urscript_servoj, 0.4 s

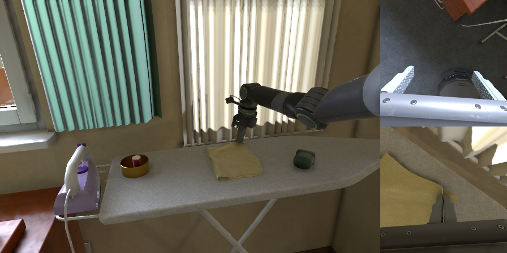R joints 40 50 37 43 -78 -24, 585 -646 911, 21 -5 -98, -10 -99 3, 2. L joints 45 10 62 11 -106 6, 641 234 896, 0 0 -100, 0 -100 0, 110. Torso joints 774. Camera 193 231 1342, 55 -75 -36, -82 -57 -5
servoj([0.6954, 0.8780, 0.6455, 0.7525, -1.3689, -0.4126]) # right
rq_move(250) # right
servoj([0.7856, 0.1687, 1.0781, 0.1989, -1.8429, 0.1130]) # left
rq_move(0) # left
set_torso([0.774])

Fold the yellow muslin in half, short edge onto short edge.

servoj([0.6912, 0.8750, 0.5973, 0.7624, -1.3329, -0.4550]) # right
rq_move(217) # right
